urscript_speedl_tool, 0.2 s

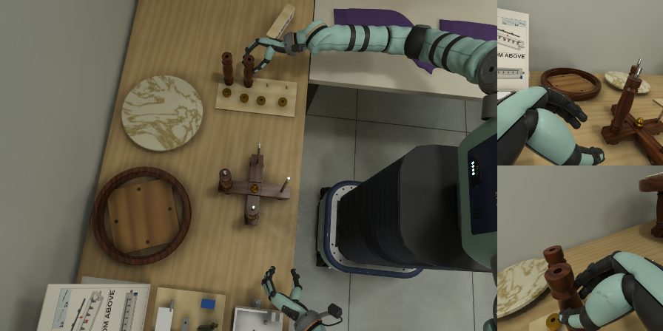R 21 944 547, -61 53 -59, -69 0 72, 25, tips 13 20 105, 18 57 106, 3 56 105. L 98 909 -31, 6 58 81, 100 0 -7, 37, tips 13 -14 105, 17 -64 105, 4 -64 105. Base. Camera 1841, 2 97 25, 100 -2 0

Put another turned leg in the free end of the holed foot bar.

speedl(in_tool([0.000, 0.000, 0.000, 0.00, 0.00, 0.00]), a=5) # right
rq_move(227) # right
set_thumb([0.005, 0.048, -0.009]) # right
set_index([-0.004, -0.025, -0.004]) # right
set_middle([0.000, -0.019, -0.004]) # right
speedl(in_tool([0.000, 0.000, 0.000, 0.00, 0.00, 0.00]), a=5) # left
rq_move(138) # left
set_thumb([0.000, 0.000, 0.000]) # left
set_index([0.000, 0.000, 0.000]) # left
set_middle([0.000, 0.000, 0.000]) # left
set_base([0.000, 0.000, 0.00])
